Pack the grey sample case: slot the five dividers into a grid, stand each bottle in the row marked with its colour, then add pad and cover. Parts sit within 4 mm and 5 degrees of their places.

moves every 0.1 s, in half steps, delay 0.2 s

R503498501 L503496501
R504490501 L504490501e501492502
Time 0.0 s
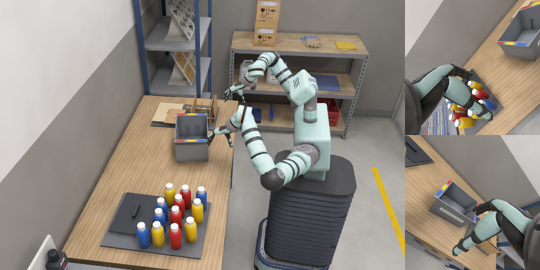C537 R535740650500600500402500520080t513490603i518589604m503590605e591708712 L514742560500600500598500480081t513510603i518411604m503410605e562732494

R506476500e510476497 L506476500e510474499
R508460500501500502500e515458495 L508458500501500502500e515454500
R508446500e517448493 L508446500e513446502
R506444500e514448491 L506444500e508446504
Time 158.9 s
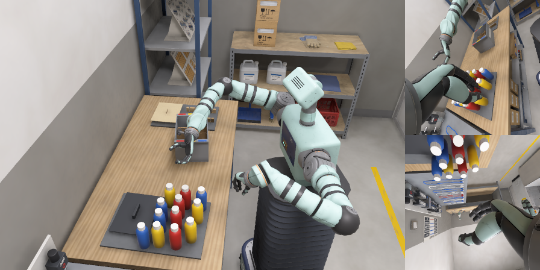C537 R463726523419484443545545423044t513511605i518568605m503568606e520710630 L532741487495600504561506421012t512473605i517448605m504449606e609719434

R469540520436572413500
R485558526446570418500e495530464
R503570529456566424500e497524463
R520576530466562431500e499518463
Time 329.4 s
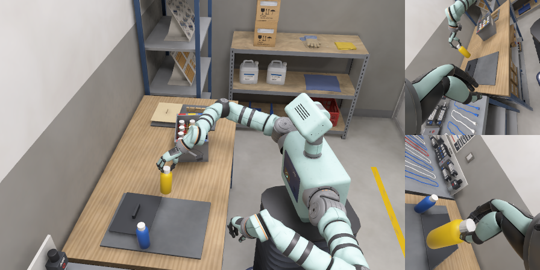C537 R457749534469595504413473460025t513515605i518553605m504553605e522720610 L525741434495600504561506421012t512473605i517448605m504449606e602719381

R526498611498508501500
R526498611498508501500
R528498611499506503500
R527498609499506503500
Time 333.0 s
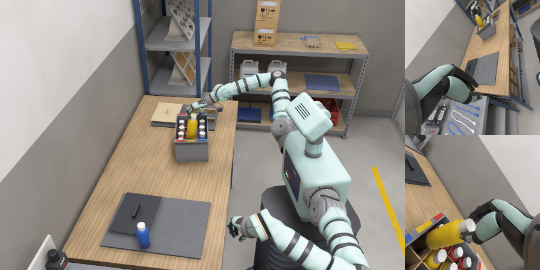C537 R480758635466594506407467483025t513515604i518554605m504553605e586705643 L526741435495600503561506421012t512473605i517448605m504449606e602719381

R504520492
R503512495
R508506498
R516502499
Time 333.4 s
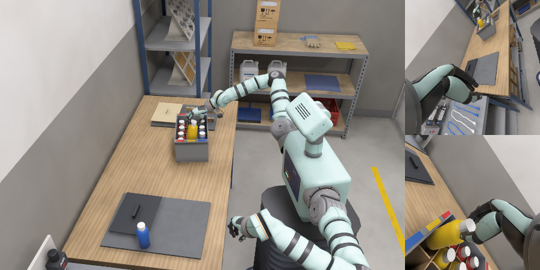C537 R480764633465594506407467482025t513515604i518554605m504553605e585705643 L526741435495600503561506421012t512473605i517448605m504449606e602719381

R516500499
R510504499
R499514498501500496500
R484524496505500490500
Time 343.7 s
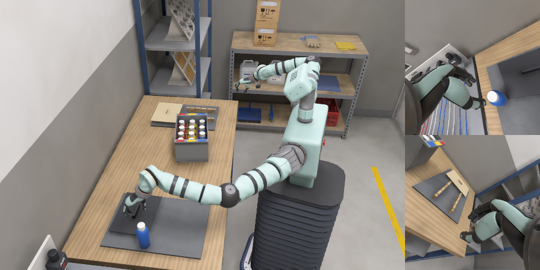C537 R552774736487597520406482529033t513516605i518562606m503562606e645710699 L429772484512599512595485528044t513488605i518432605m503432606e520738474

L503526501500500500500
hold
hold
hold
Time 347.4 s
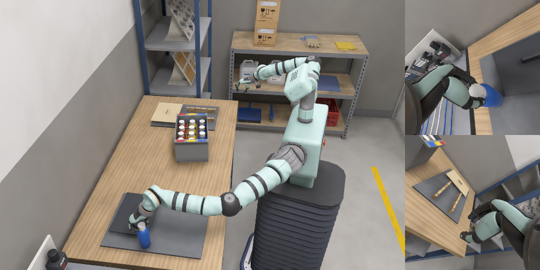C537 R552774736487597520406482529033t513516605i518562606m503562606e645710699 L429792485511599512595486528025t513486605i518448605m503449605e520746474

L502480499
L502458499
L502434499
L504414501
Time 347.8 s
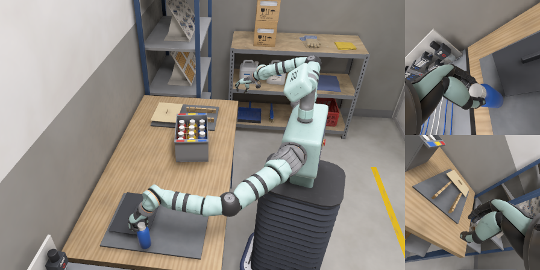C537 R552774736487597520406482529033t513516605i518562606m503562606e645710699 L429788484511599512595486528025t513485605i519447605m504449605e520744474

L504398501
L503390503
L509390514500504500500
L514398531500508500500
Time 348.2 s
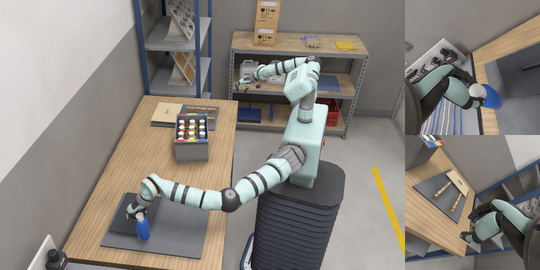C537 R552774736487597520406482529033t513516605i518562606m503562606e645710699 L429768485511599512595486528025t513485605i519447605m504449605e519736474

L523418556499512498500
L532442578499516498500
L537466593501520497500
L539484601501522497500
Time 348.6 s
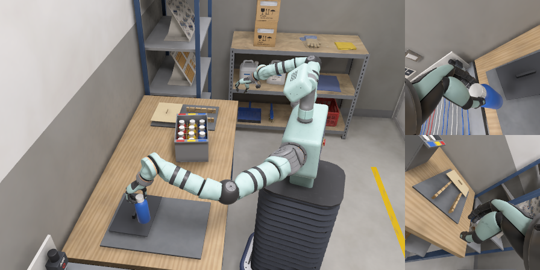C537 R552774736487597520406482529033t513516605i518562606m503562606e645710699 L434751496512599511597486520025t513485605i519447605m504449605e518729475

L542494602501522497500
L542498602501522496500i498512496m500506498
L540498603501522496500
L540498603501522497500
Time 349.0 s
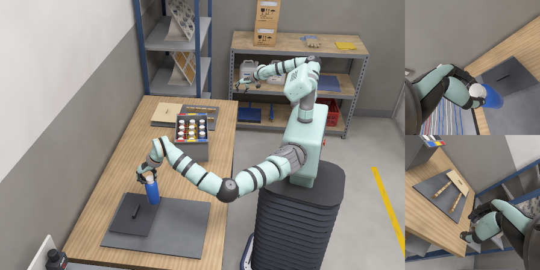C537 R552774736487597520406482529033t513516605i518562606m503562606e645710699 L441749515514599509599485506025t513485605i519447605m504449605e517729477

L540498603501522497500
L542496602501524497500
L543496604501524497500
L542498602501522497500
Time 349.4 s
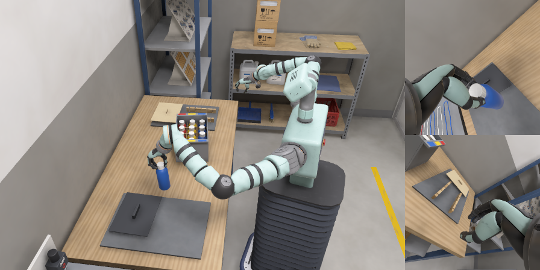C537 R552774736487597520406482529033t513516605i518562606m503562606e645710699 L450750538517598505598483490025t513485605i517447605m503448606e513730484

L539496601501522497500
L539496601501522497500
L541496600501522497500
L541496600501522497500
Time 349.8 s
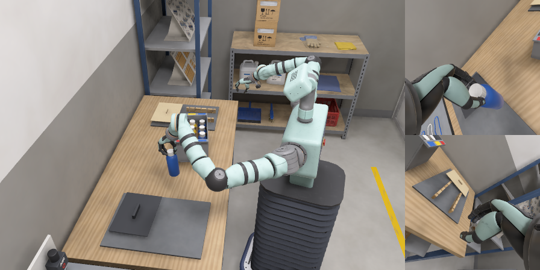C537 R552774736487597520406482529033t513516605i518562606m503562606e645710699 L460750563520598502594482471025t513485605i517447605m503448606e508730495

L541496600499522498500
L541496598499522498500
L541496598501522497500
L541496598502520499500e494506583
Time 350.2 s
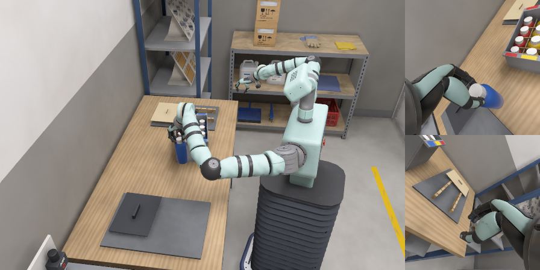C537 R552774736487597520406482529033t513516605i518562606m503562606e645710699 L467750583521598498588480458025t513485605i517447605m503448606e504729511

L541494598502520499500
L541496598501522497500
L541496598501522497500
L540496596502522499500
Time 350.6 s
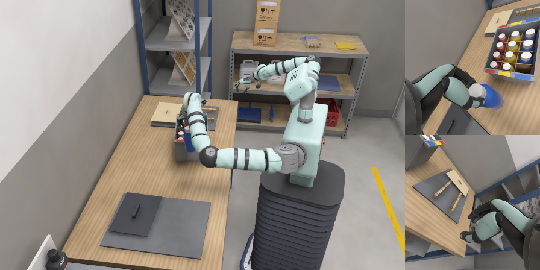C537 R552774736487597520406482529033t513516605i518562606m503562606e645710699 L477750608523597494579478442025t513485605i517447605m503448606e504729530

L540496596502522499500
L538496591502520499500i500513495
L530496570502516499500
L520496546503510501500
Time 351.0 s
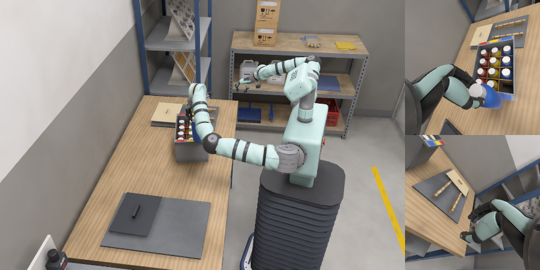C537 R552774736487597520406482529033t513516605i518562606m503562606e645710699 L485750628523597490569477432025t513485605i517447605m503448606e509727550

L510496520503504501500
hold
hold
L501494496
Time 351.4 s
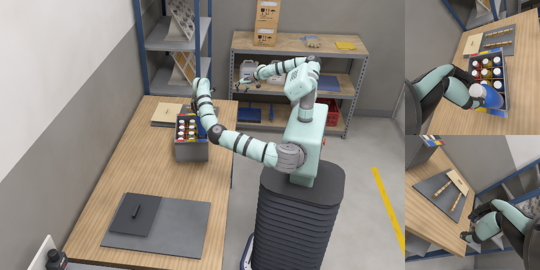C537 R553774737487597520406482529033t513516605i518562606m503562606e645710699 L488750637522597489565477427025t513485605i518448605m503449606e512726556

L501496497
L499504498504500505500
L497514499509500508500
L499526496
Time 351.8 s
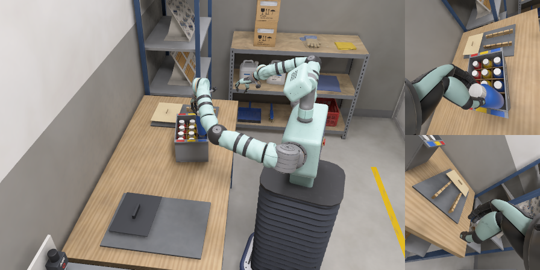C537 R552774736487597520406482529033t513516605i518562606m503562606e645710699 L488750637521597490565478427025t513485605i518448605m503449606e511727555

L500534494
L508534491
L513532488
L514528485
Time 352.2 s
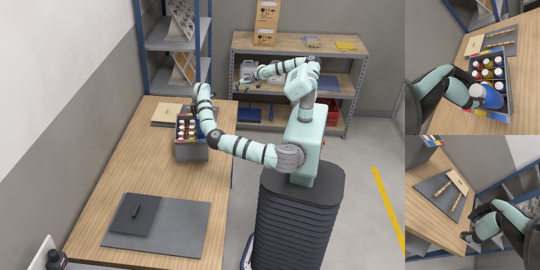C537 R552774736487597520406482529033t513516605i518562606m503562606e645710699 L488758637518598493565483426025t513485605i518448605m503449606e510733552

L513524488
L508522491
L503524495
L503528495503500501500
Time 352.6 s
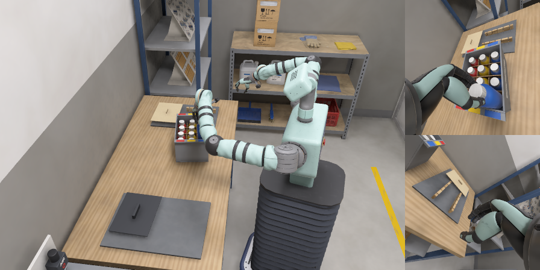C537 R553774736487597520406482529033t513516605i518562606m503562606e645710699 L490765635518598494565483426025t513485605i518448605m503449606e509737549

L503534495506500506500
L504542492507500508500
L506550492506500506500
L505556494
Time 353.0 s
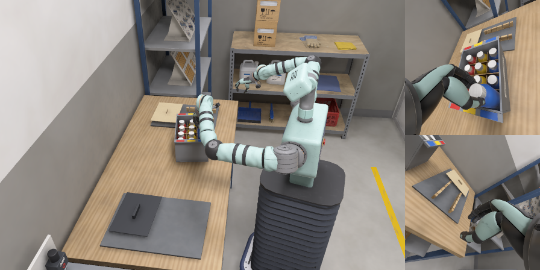C537 R552774736487597520406482529033t513516605i518562606m503562606e645710699 L490772635515599496566487426025t512485605i518448605m503449606e508744546

L503556497503500501500t503482497i499514495m500503499
L502554499
L502548499501500502500
L501534497
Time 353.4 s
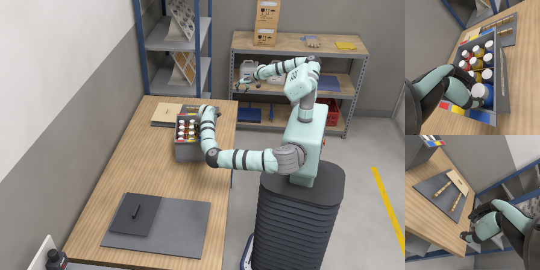C537 R552774736487597520406482529033t513516605i518562606m503562606e645710699 L491786634513599499566491426023t511485605i519447605m503452605e509752544

L503520495
L503508495
Lt504483496i498515494m501500500
L502502499
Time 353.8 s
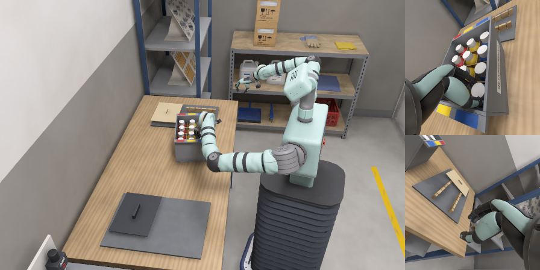C537 R553774736487597520406482529033t513516605i518562606m503562606e645710699 L491792634512599499566491426023t511484605i519447605m503452605e510755543

hold
L499496498
hold
hold
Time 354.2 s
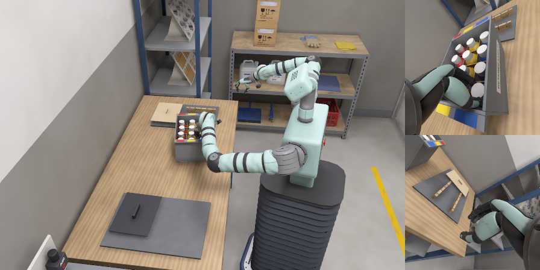C537 R553774736487597520406482529033t513516605i518562606m503562606e645710699 L490792634512599499566491426023t512485605i517448605m504451605e510755544

hold
hold
L501496497
hold
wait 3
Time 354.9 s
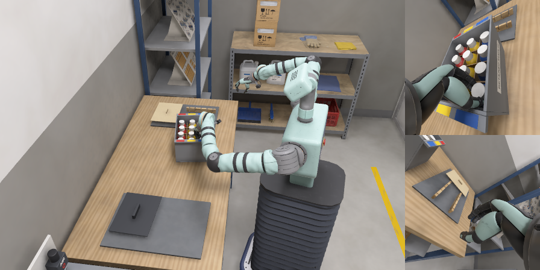C537 R553774736487597520406482529033t513516605i518562606m503562606e645710699 L490792634512599499566491426025t513487605i518447606m504451605e510755544

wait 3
Lt502490499i500508498
Lt500499500i500501500
Lt500501500i500499500m500499500
Lt500501500i500499500m500498500
Lt500502500i500498500m500497500
Lt500502500i500498500m500497500
Lt500503499i500493499m500491500
Li500494500m500490501
Lt500501500i500495500m499492500
hold
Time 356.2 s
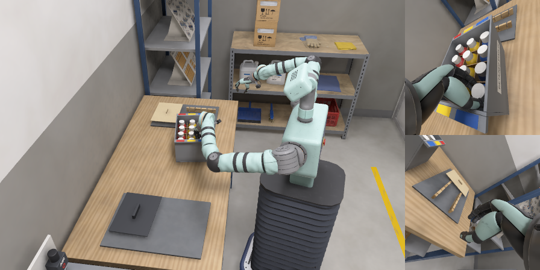C537 R552774737487597520406482529033t513516605i518562606m503562606e645710699 L490792635512599499566491426035t513489604i518440605m504442605e510755544

hold
Lt500499500m500499500
hold
hold
hold
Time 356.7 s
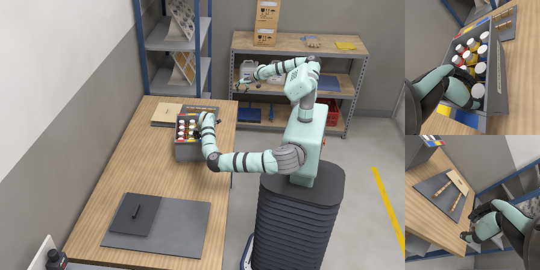C537 R553774736487597520406482529033t513516605i518562606m503562606e645710699 L490792634512599499566491426037t514487604i518438605m503438605e510755544

hold
L500498494
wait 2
R501482496 L503482495
R501464496 L503462495t498501500
R503444495 L503438497
R503434497 L503418497
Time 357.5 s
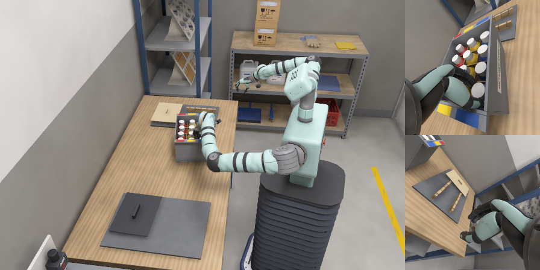C537 R552772737487597520406482529033t513516605i518562606m503562606e646709698 L490790634512599499566491426036t514487604i518438605m503438605e510753543

R501444497 L503402497t500499500
R501460497 L501392497t501497500
R502478499 L501386497t501496500
L501384497
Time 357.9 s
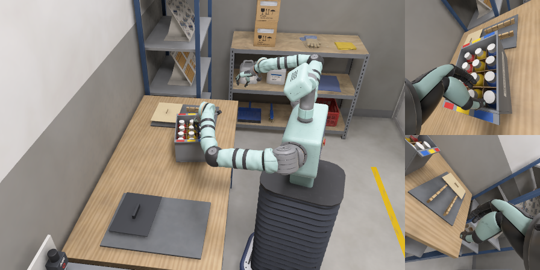C537 R553760736487597520406482529033t513516605i518562606m503562606e648707697 L491771634512599499566491426037t512487604i518438605m503438605e508742545

L501384497t500498500
R501496496 L501386497
L501386497
L503390495
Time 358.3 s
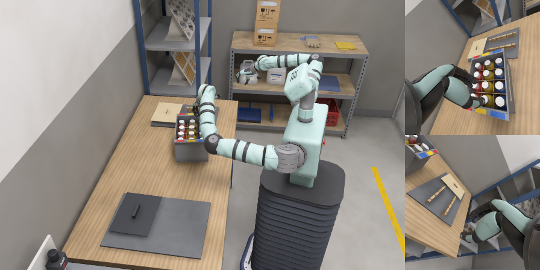C537 R553759737487597520406482529033t513516605i518562606m503562606e648707697 L490747634512599499566491426034t513484605i518438605m503438605e508726548

L503412495
L501440497
L501470497
hold
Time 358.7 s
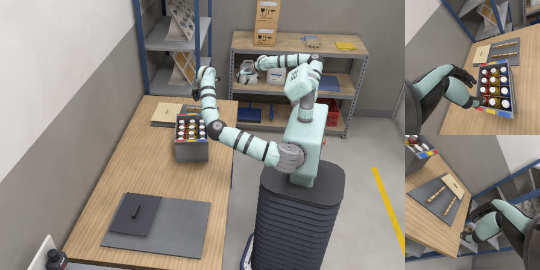C537 R553759736487597520406482529033t513516605i518562606m503562606e648707697 L490726634513599499566491426033t513484605i518438605m503438605e512713552

L501496496
hold
hold
hold
